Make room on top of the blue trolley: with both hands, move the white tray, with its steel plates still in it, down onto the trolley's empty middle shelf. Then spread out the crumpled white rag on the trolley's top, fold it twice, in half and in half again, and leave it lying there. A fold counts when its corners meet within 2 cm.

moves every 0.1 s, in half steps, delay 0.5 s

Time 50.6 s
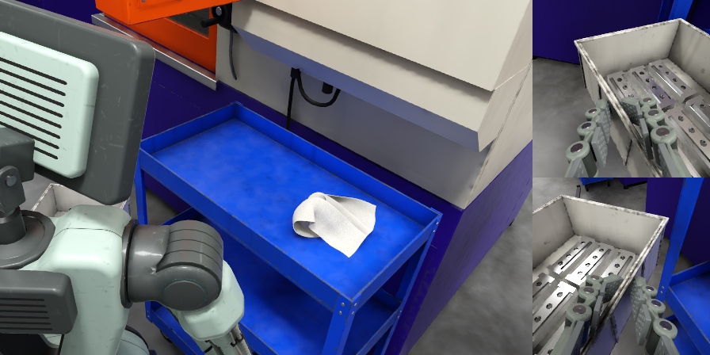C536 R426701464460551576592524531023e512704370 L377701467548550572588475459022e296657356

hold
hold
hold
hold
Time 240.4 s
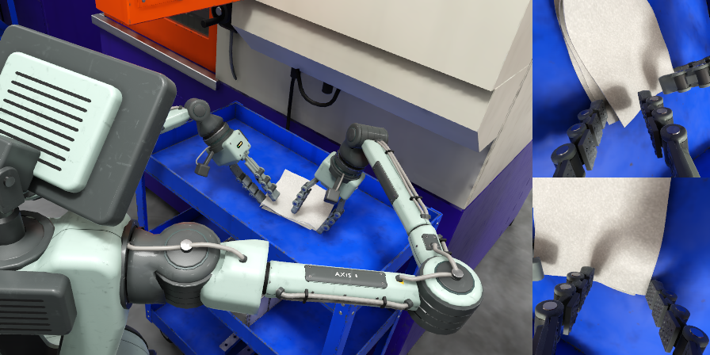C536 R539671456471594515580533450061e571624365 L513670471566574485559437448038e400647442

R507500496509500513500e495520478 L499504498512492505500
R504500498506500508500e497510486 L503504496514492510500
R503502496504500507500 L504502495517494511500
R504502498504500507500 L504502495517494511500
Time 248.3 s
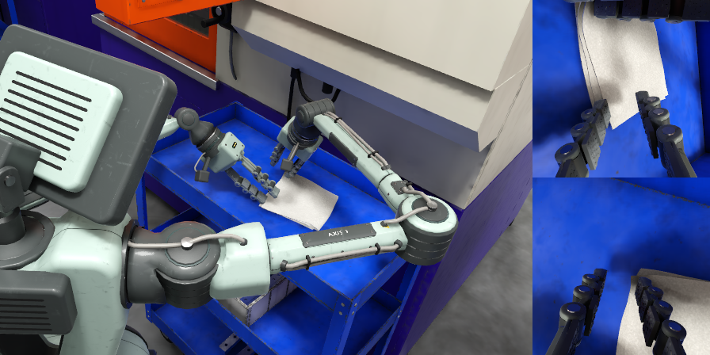C536 R524667496485587547582538456035e568616389 L513670472575565487559426469034e395653441

R503504505
R504504507
hold
hold
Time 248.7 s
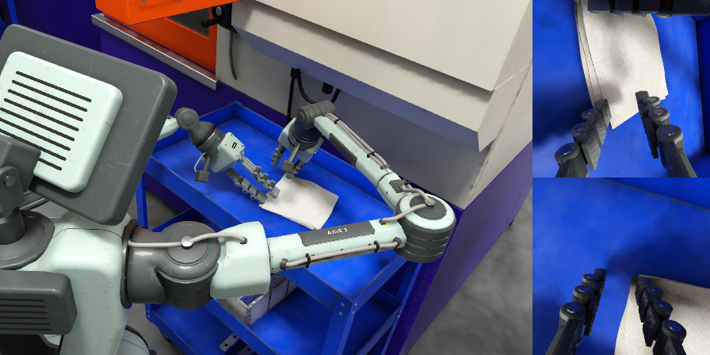C536 R525669498485587547582537456035e568616391 L513670472575565487559426469034e395654441

hold
R500502500
hold
L502502499
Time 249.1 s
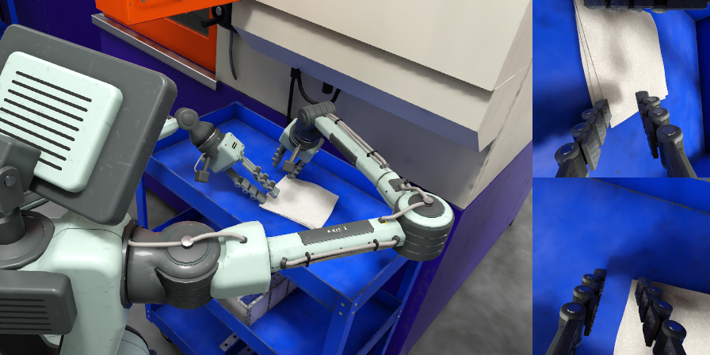C536 R526670499485587547582538456035e567616391 L513670472575565487559426469034e395654441

hold
L502504499
R501502502
R500502504
R500502504
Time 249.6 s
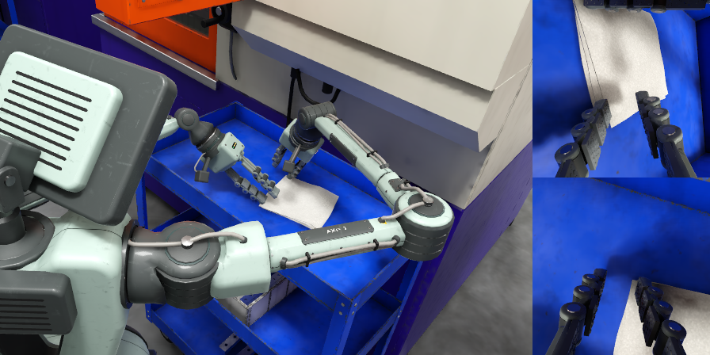C536 R526670499485587547582538456035e567616392 L513670472575565487559426469034e395654441

R501502506e497490504
R503502505e498494505
R503498505e499500503
R502496504e499500503
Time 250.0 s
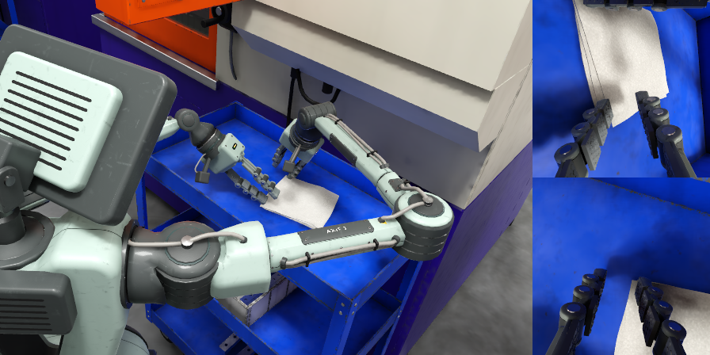C536 R526670499485587547582538456035e567616392 L513671472575565487559426469034e395654441

R501490502e500498500
R501488502e500498500 L500502500
R502486499e500498500
R501484497e499494498
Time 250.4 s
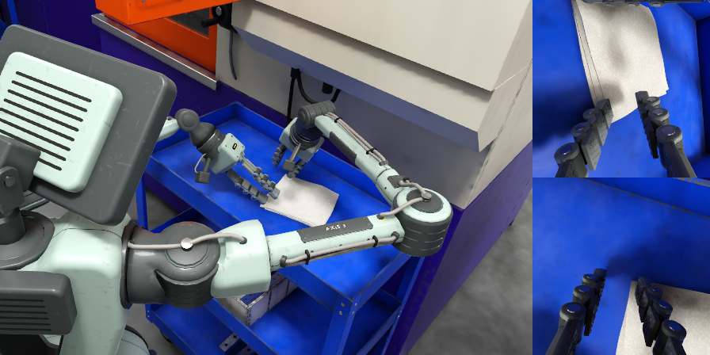C536 R526670500485587547582537456035e567615393 L513671472575565487559426469034e395654441

R500480496e501496497
R500476496
R501476493
R502476495
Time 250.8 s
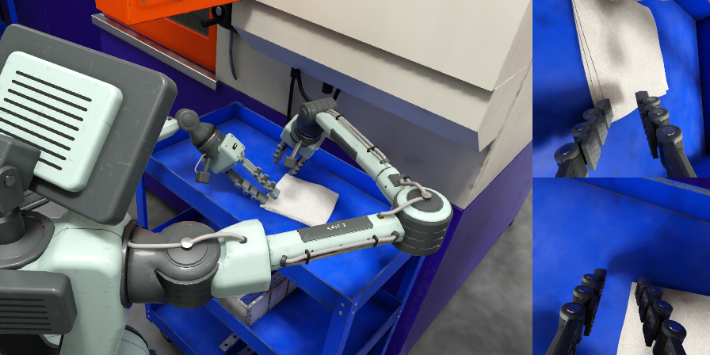C536 R526668501485587547582538456035e567615393 L513671472575565487559426469034e395654441

R501484497
hold
hold
hold
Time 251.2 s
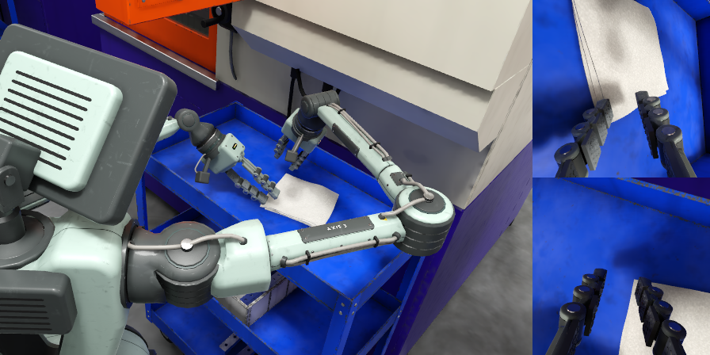C536 R526663499485587547582538456035e567615392 L513671472575565487559426469034e395654441

hold
hold
R498500501
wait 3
L500496500
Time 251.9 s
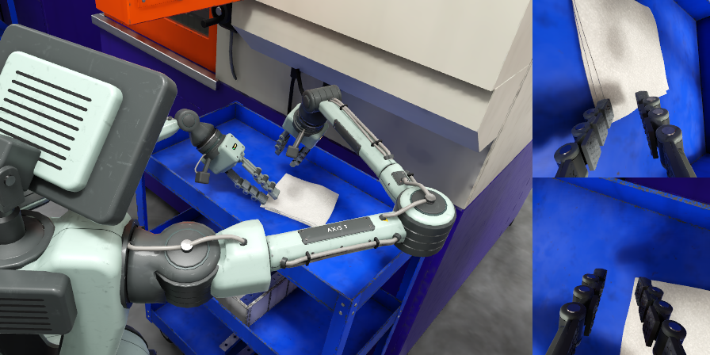C536 R526660499485587547582538456035e567614392 L513671472575565487559426469034e395654441

L500494500
L500492500
L500490500
L498490501
R500498496500500500540 L499488503500502500540
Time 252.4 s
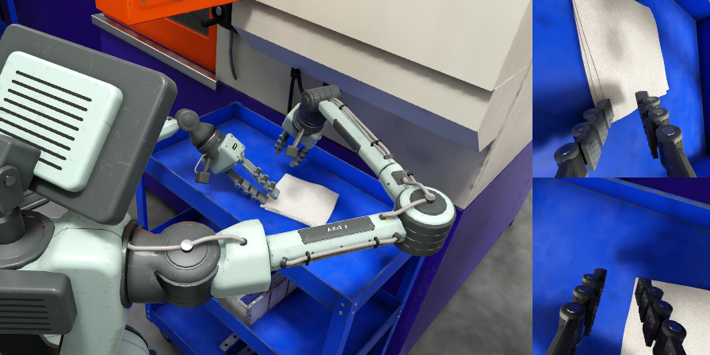C536 R526660499485587547582538456035e567614392 L513671472575565487559426469034e395654441

R502492486500500500540 L497484506503504501540
R503484476501500502540 L495478507505504504540
R503478462502500504540 L493474513505506506540
R506474454502500504538 L490470516508510507540
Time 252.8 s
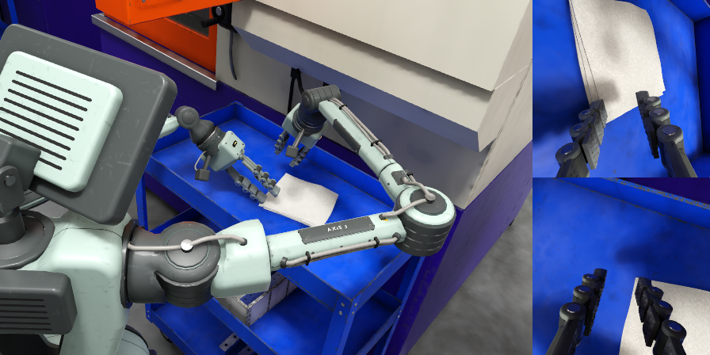C536 R526660499485587547582538456035e567614392 L513669472575565487559426469035e395653441

R506472452 L489466517510510506534
R505474453499500503500 L490468516507508505500
R503484471 L494480510505506504500
L499494503
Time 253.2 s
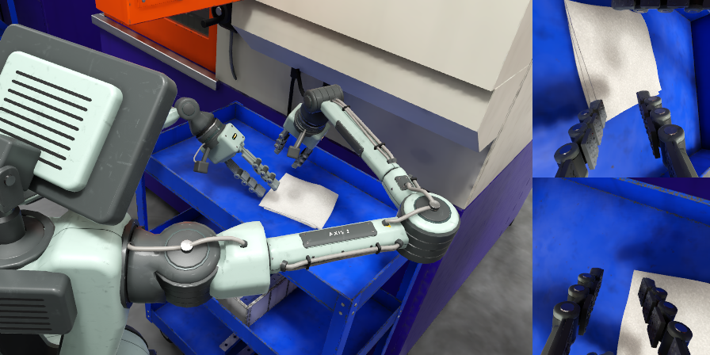C536 R527658495484587547581538456048e568615389 L512665473573567487560427465040e396650442

R498502501500500500500
hold
R500500500
hold
